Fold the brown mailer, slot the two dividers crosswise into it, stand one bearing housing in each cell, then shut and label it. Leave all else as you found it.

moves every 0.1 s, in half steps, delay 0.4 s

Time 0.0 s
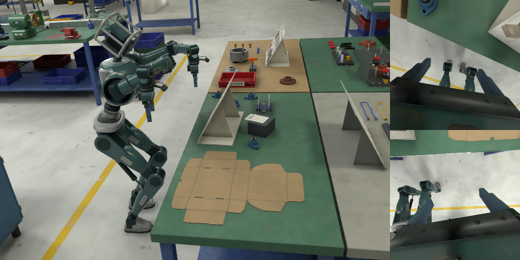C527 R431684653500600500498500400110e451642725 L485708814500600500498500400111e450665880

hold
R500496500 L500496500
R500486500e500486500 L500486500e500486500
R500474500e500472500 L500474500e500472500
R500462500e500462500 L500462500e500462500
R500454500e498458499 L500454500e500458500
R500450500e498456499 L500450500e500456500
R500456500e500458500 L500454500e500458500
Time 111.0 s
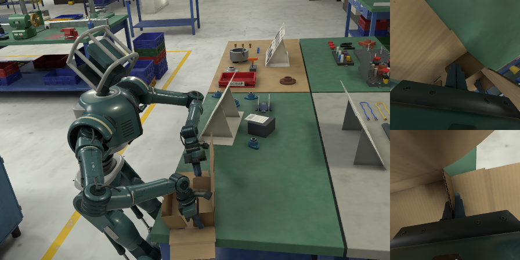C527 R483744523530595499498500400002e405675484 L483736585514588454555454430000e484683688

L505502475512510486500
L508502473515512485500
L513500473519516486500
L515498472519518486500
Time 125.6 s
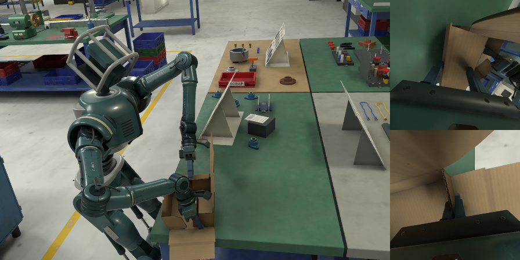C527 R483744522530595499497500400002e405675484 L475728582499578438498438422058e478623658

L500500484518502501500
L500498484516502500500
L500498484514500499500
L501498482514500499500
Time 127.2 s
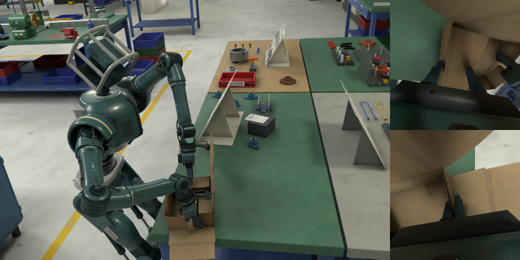C527 R483744522530595499497500400002e405675484 L475728574499595468498468405057e463615634

hold
hold
R499506497500498500518
R498502495500496500533
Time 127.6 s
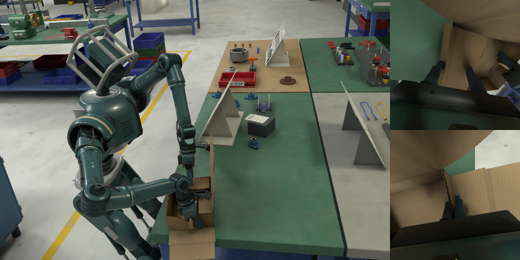C527 R483744522530595499497500400002e405675484 L475729574500595470498470405057e463616632

R494498485
R486494483
R471490486
R458492493500500500484
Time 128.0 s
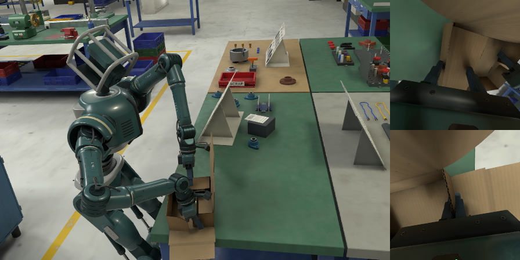C527 R483744522530595499498499400009e405675484 L475729574500595469498469405057e463616633

R470498501
R490502510500500500467
R499502515
R500502516
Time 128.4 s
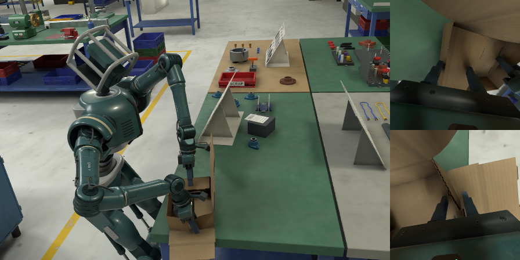C527 R478742519530595499499499400035e400673483 L475729574500595469498469405057e463616633

hold
R501502503
hold
hold
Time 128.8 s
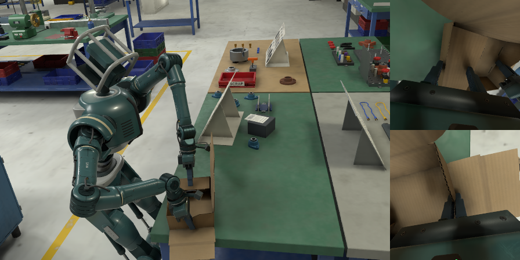C527 R475742522530595499499499400003e397672482 L475729574500595469498469405057e463616633

L500504500
R502506501 L500496500500500500500e507500508
R503508499 L501492498497500501500
R503512499 L500490496496500500500
L500492496
hold
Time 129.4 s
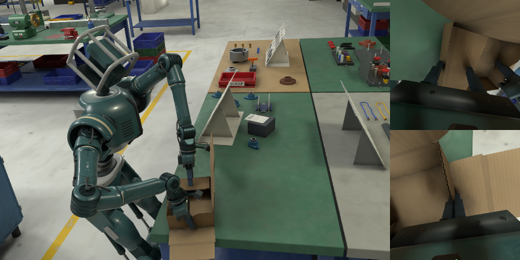C527 R475742522530595500500500400002e398673482 L475729574499595470498470405057e463616633

R501512498
hold
L501502498
L499508497506498501500e501508494
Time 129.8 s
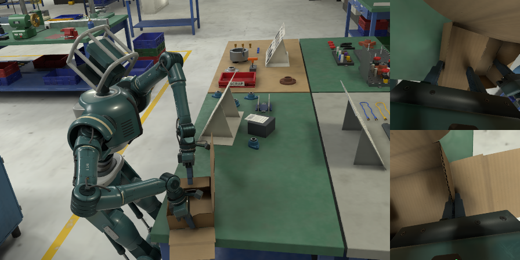C527 R475742523530595500500500400002e398672482 L475728574500595468498468405058e464615635

L498516499513496501500e500514484
L497520501515498501500e498516478
L498522504515500501494e500516479
L500520504513500501500e500514484
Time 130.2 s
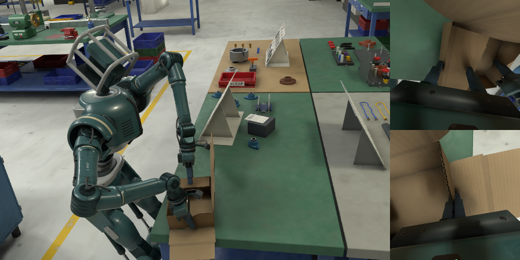C527 R475742523530595500500500400002e398672482 L475728574500595468498468405057e464615635

L501516503512500500492e501514487
L501516503511500501500
L501518503509500500494
L501518503509500500500e503516490
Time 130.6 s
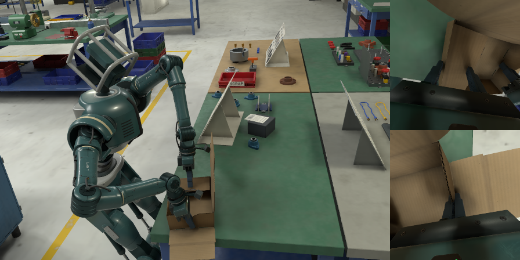C527 R475742523530595500500500400002e398673482 L474731574500598479500479402056e464618631

L500516500509500500493e507518492
L501514503507500499500e506514494
L500512500504500500495e505512496
L502512501504500500500e506512497
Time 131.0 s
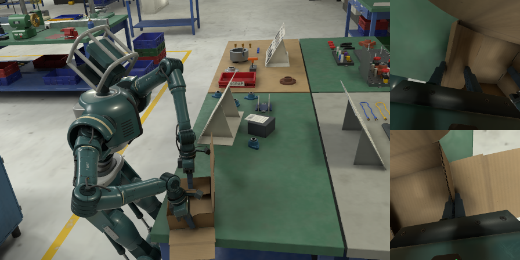C527 R475742523530595500500500400002e398673483 L474733576500599487500487401044e464620628

L501512498504500500494e508512498
L502512501e507512499
L500510500503500499495e506510501
L499510502e508512502
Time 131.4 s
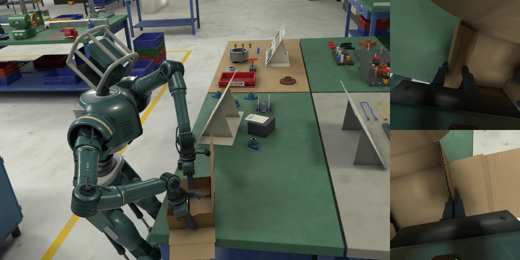C527 R475742523530595500500500400002e398673483 L474735577500600493500493400035e465623628

L500510500502500501500e508510502
Le506508501
hold
hold
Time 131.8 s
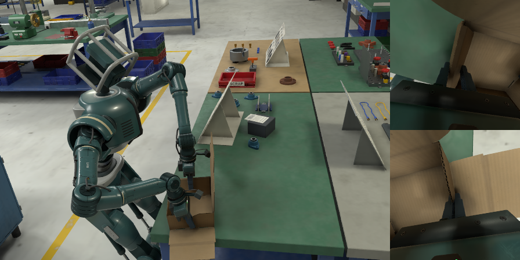C527 R475742523530595500500500400002e398673483 L474736578500600497500497400027e466625628

L501502503502500501495
L501502503504500500500e507506504
L501500503503500499494e510506508
L503498504e510504510
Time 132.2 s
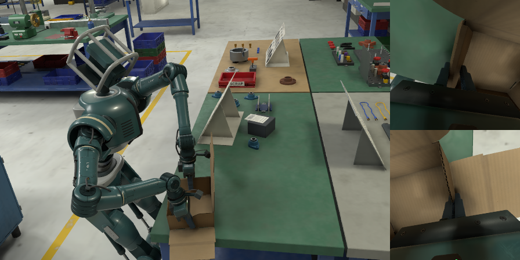C527 R475742523530595500500500400002e398673483 L474737578500600498500498400026e467626628

L502498505502500501492e509504509
L502500505e509504509
L501502507e508506507
Le510508508
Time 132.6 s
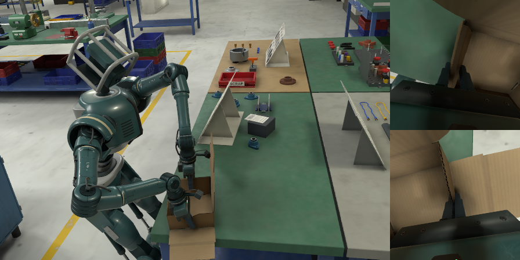C527 R475742523530595500500500400002e398673483 L474737578500600500500500400023e468626629

L499506506
L500508504e509512505
L501512507e511516504
L501516507e511518501
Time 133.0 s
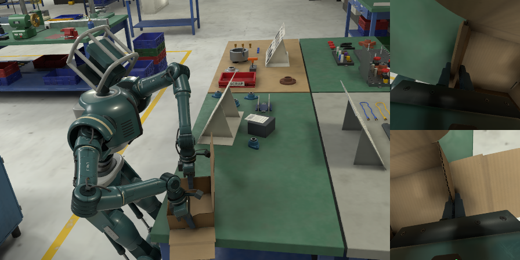C527 R475742523530595500500500400002e398673483 L474737579500600499500499400021e470627631

Le507516499
hold
hold
hold
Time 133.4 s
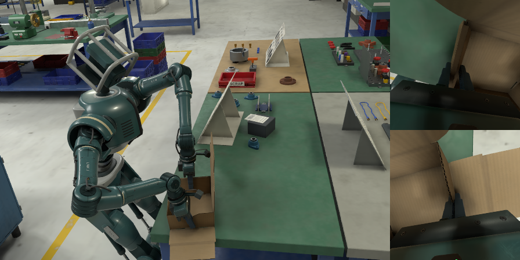C527 R475742523530595500500500400002e398673483 L474737579500600498500498400021e472629633

L500508500504500500514
L500504496e505514498
L501508489504500500500e509522496
L500514491506498501506e508526490
L499524493506500501500e509532489
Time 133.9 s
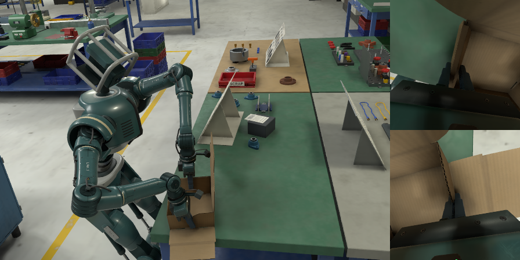C527 R475742523530595500500500400002e399673483 L474737579500600498500498400021e473629634

L500526496504500500492e512536495
L501518498e511528504
L500508500e510516508
L500504500498500499492e510510510
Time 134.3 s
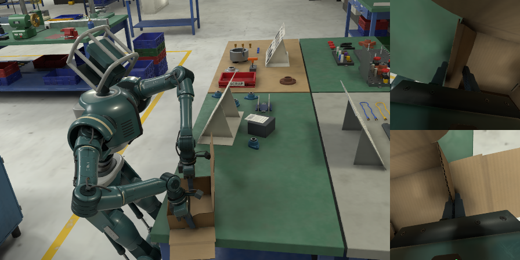C527 R475742523530595500500500400002e398673483 L474738577500600501500501400039e474633633

L501504503497500501500e509508512
L500504504e508510511
L500504504500500500492e509510512
L499504506500500500500e509510512
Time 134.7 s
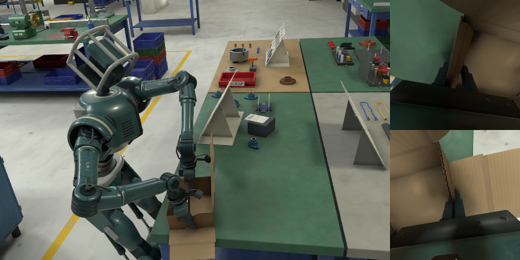C527 R475742523530595500500500400002e398673483 L474742577500600503500503400032e477639634

L501504507e508510511
L500504509502500501500
L500506509502500501492
L500506509504500500500
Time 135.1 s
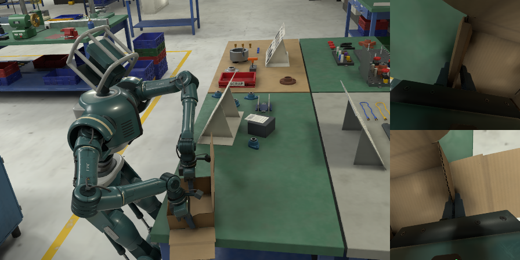C527 R475742523530595500500500400002e398673483 L474742578500600499500499400025e479640637

L500506509
hold
L500506509506500501492
hold
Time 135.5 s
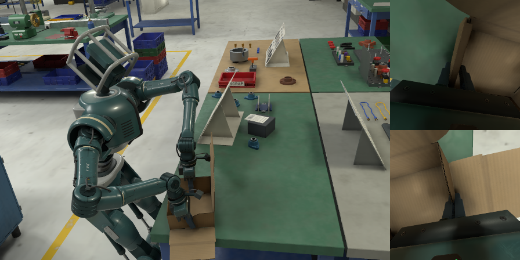C527 R475742523530595500500500400002e398673483 L474741578500600497500497400022e480641639

hold
hold
L500504504500500500492
L501502503493500501500
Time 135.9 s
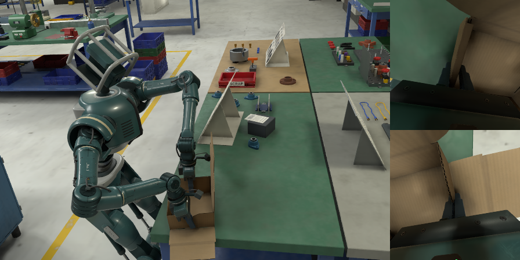C527 R475742523530595500500500400002e398673483 L474741579500600497500497400020e480641640

L502502501490500501500
L503500499490500501494
L503500499493500501500
L503500499496500500495
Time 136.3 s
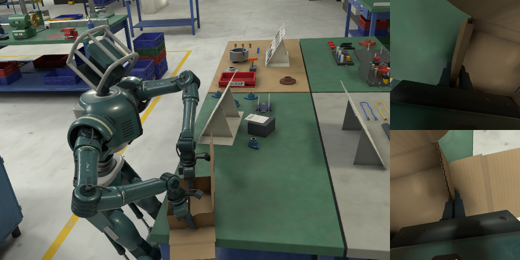C527 R475742523530595500500500400002e398673483 L474741579500600497500497400018e480640640

hold
hold
L502500496500500500515
L502500496503500499500
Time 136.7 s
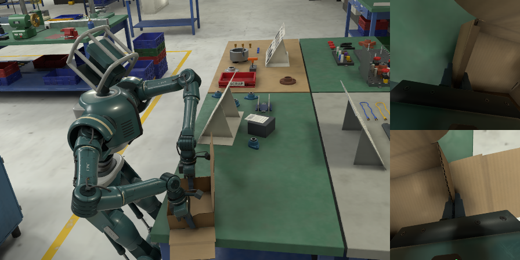C527 R475742523530595500500500400002e398673483 L474741580500600491500491400014e481640643

L502500496507500499500
L501502498512500500492
L500502500512500500492
L500502500511500501500e499512490
L499500502506500501492e503510499
